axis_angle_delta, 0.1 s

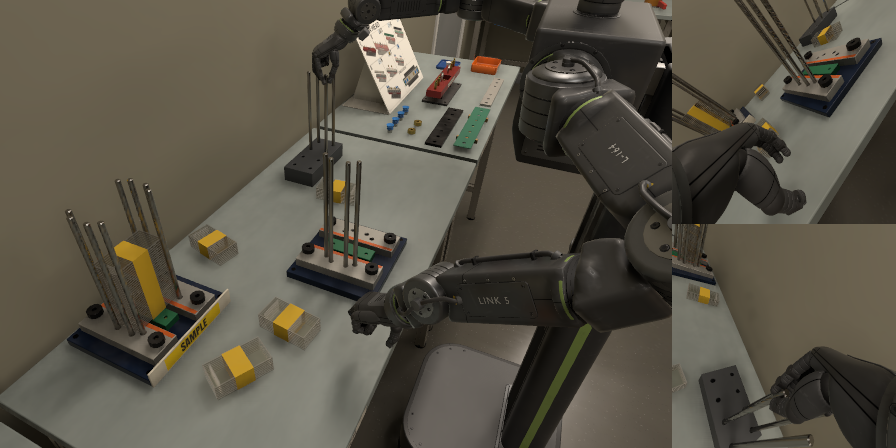R 625 -186 262, 0 0 -100, 88 48 0, 1, tips 13 30 104, 20 44 106, 5 42 105, -8 35 49, -17 34 44. L 248 399 73, 0 0 -100, -96 27 0, 43, tips 13 -11 104, 20 -67 105, 5 -67 105, -8 -34 55, -18 -33 50. Base. Camera 103 882 691, 33 -72 -61, -91 -42 1

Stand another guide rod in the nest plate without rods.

right position: 0.1 0.0 0.9; gripper: 0.0; thumb: 0.1 0.8 -0.2; index: -0.1 -0.5 -0.1; middle: 0.0 -0.2 0.0; ring: 0.0 0.0 0.0; little: 0.0 0.1 -0.1
left gripper: 4.2; thumb: 0.0 0.0 0.0; middle: 0.0 0.0 0.0; little: 0.0 0.0 0.0
base: 0.0 0.0 0.0
